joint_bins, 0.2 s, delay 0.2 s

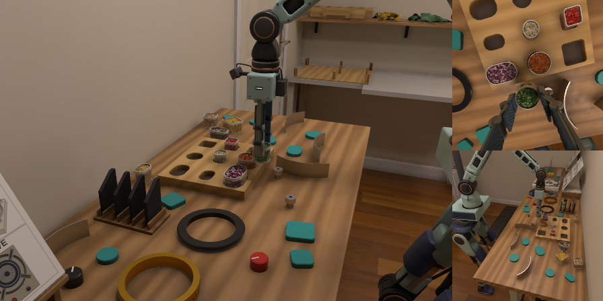R joints -11 30 -9 100 6 51 5, 527 33 116, -1 0 -100, -10 -99 0, 44. Torso joints 405. Base. Camera 386 924 496, 23 -88 -41, -97 -26 0

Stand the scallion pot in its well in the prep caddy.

135 147 129 93 129 145 125 66 128 128 128 128
